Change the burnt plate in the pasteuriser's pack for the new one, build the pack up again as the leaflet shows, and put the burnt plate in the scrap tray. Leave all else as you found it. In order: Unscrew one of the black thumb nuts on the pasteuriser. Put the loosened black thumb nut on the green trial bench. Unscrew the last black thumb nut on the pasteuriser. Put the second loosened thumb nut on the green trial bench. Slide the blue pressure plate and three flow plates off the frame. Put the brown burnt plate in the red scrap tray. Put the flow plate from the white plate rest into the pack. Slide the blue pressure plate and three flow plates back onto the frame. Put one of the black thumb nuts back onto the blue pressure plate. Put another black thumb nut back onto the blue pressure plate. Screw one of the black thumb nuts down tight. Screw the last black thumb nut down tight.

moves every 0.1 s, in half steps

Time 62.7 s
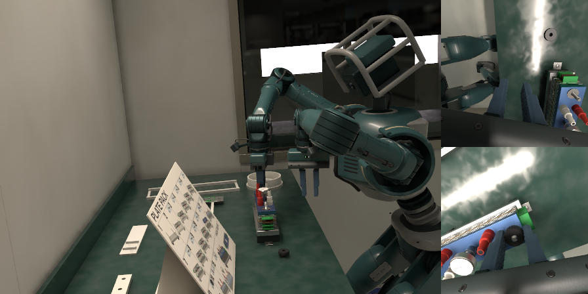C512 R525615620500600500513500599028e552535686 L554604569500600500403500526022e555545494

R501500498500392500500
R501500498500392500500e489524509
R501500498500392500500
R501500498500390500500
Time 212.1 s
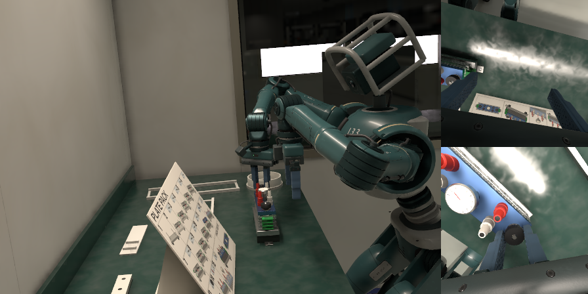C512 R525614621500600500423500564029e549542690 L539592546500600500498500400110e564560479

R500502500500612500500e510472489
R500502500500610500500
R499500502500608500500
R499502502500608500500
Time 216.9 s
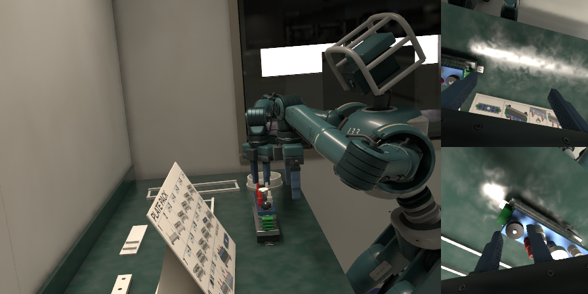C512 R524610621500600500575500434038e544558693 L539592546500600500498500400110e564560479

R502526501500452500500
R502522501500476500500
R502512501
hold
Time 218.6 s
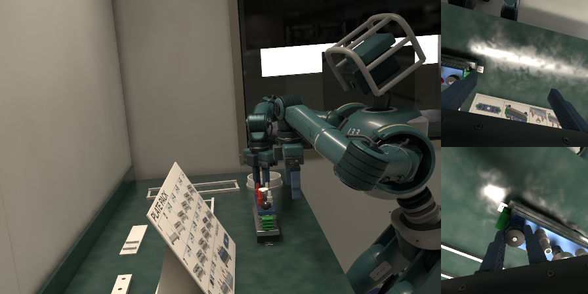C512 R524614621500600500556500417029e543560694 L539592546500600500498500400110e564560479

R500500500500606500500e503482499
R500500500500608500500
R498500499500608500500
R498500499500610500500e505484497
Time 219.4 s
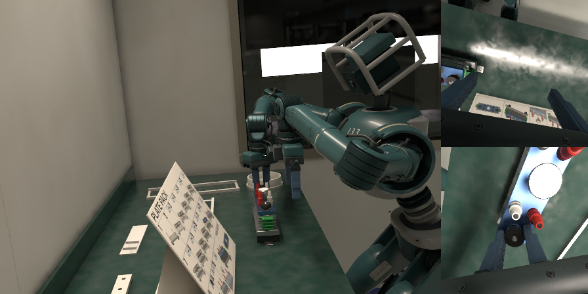C512 R525614621500600500413500451029e545553692 L539592546500600500498500400110e564560479

R499500502500608500500
R501500503500608500500e508480496
R501498504500608500500
R501498504500608500500
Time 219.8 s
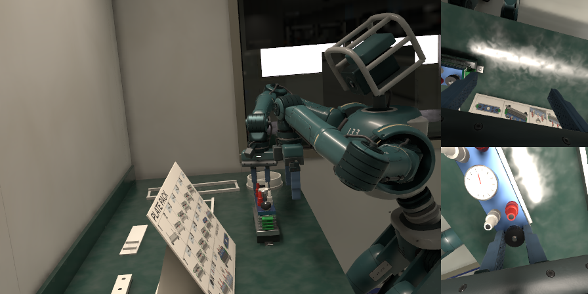C512 R524614620500600500405500531029e546548692 L539593546500600500498500400110e564560479

R503498505500610500500e508476496
R503500503500608500500
R503500503501606498500
R503500503501610498500e511474491
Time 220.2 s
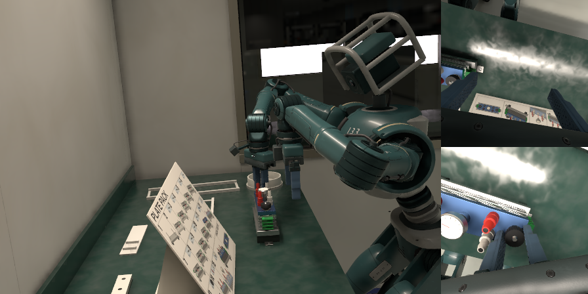C512 R524614620499600500458500591029e548544691 L539593546500600500498500400110e564560479

R503500503501608498500
R504500501501608498500
R504498501501610498500
R504498499501610498500
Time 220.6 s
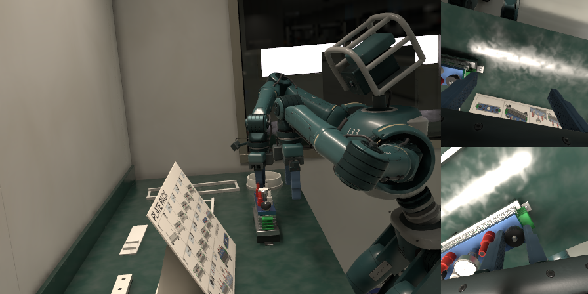C512 R524615621499600500529500596029e550538688 L539592546500600500498500400110e564560479

R504498499500608500500e513468485
R504500499498608499500 L500500500
R503500497498606499500
R503500497500590500500
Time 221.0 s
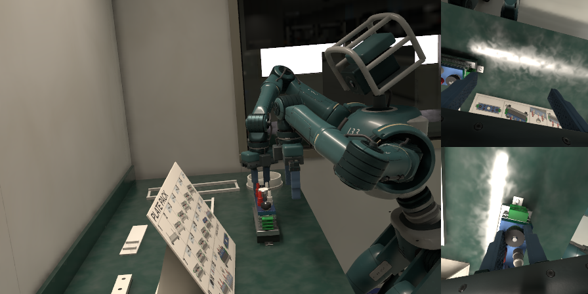C512 R524615621500600501593500536029e552532685 L539592546500600500498500400110e564560479

R501500496498562499500
R501500496498536499500
hold
R501500496500502500500
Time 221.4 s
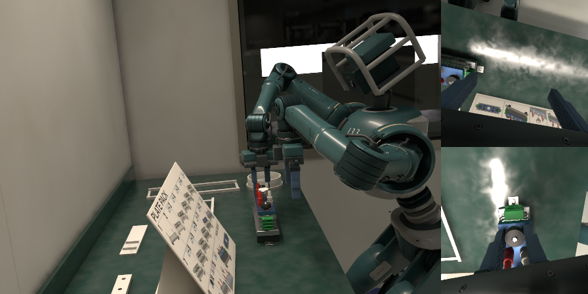C512 R524615621500600501599500513029e553530683 L539592546500600500498500400110e564560479

hold
hold
R501500496498498499515
R501500496498498499509
hold
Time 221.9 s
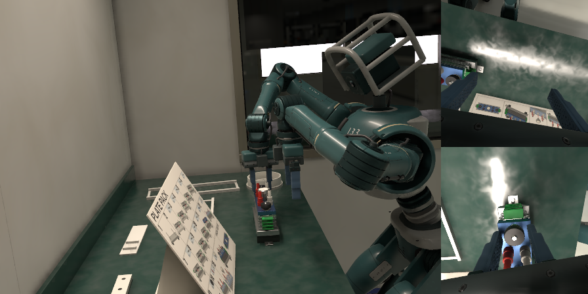C512 R524615620500600500599500513042e553530684 L539592546500600500498500400110e564560479

hold
R500490500500492500500
R500474500500478500500
R500472500500450500500e506500508
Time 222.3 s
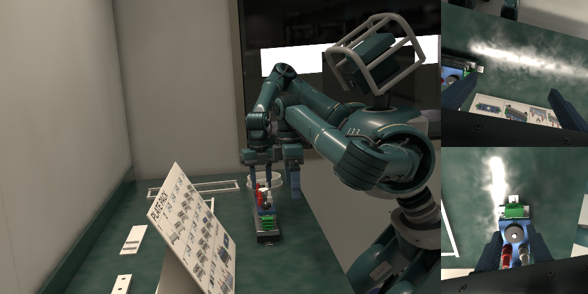C512 R524613620500600500598500518038e554530684 L539592546500600500498500400110e564560479

R499486502502418501500
R500496500500398500500
R500500500500394500500
R500500500500392500500
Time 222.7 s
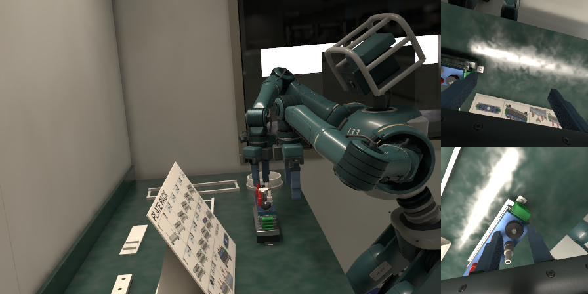C512 R525610620500600500560500580038e552535687 L539592546500600500498500400110e564560479

R503500499500392500500e488524511
R500500500500390500500
R498502499500390500500
R498502499500392500500
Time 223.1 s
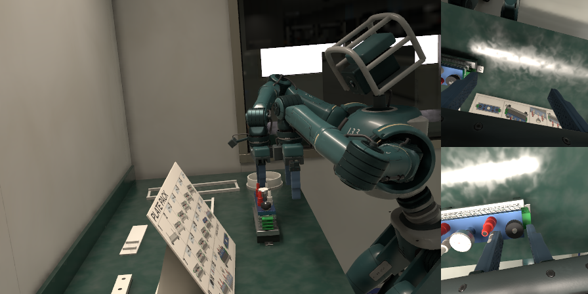C512 R525610620500600500482500598038e549541690 L539592546500600500498500400110e564560479

R500500500500392500500e493520508
R500500500500394500500
R498500499500394500500
R498500499500394500500
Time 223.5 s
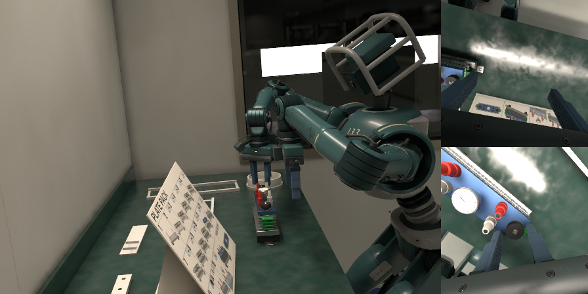C512 R525610621500600500415499553038e547546691 L539592546500600500498500400110e564560479

R500500500500392500500e494518504
R499500502500392500500
R500500500500392500500
R500500500500392500500e495518503
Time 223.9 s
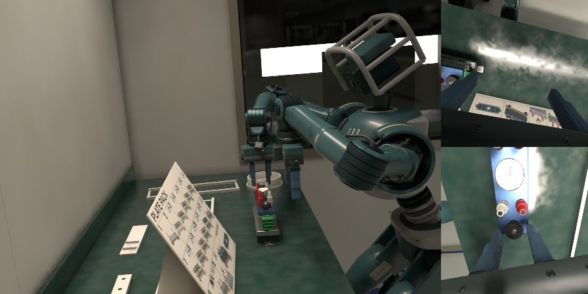C512 R524610621500600500404500474038e546551692 L539592546500600500498500400110e564560479

R500500500500392500500
R500500500500392500500
R500500500501392498500e494516500
R500500500500392500500
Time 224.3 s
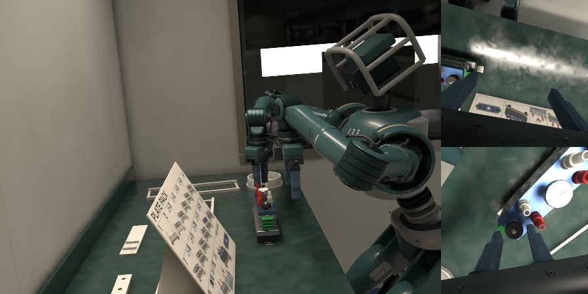C512 R524610621500600500454500411038e545555693 L539592546500600500498500400110e564560479

R500500500500392500500
R500500500502394501500e496512501
R500500500500392500500
R502500501500390500500
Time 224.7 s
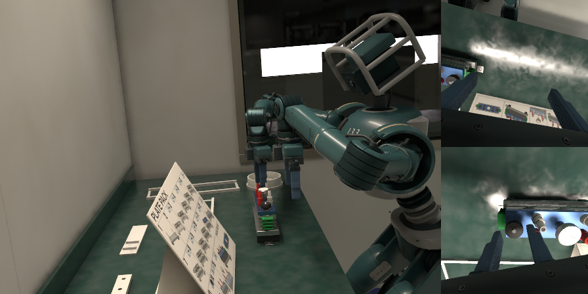C512 R524610621500600500534500406038e544558693 L539592546500600500498500400110e564560479

R500500500500392500500e496512501
R500510500500408500500
R499524502500436500500
R499528502500466500500
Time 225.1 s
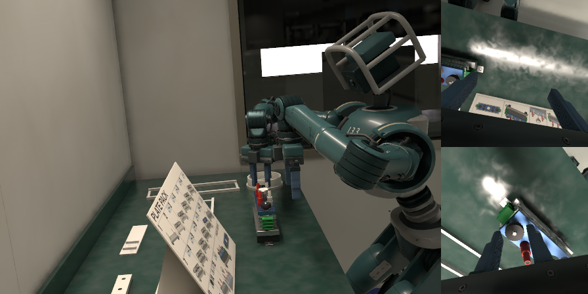C512 R524611621500600500583500444038e543562694 L539592546500600500498500400110e564559479

R500518500
R501506498500498500500
hold
R500500500
R500500500500500500462
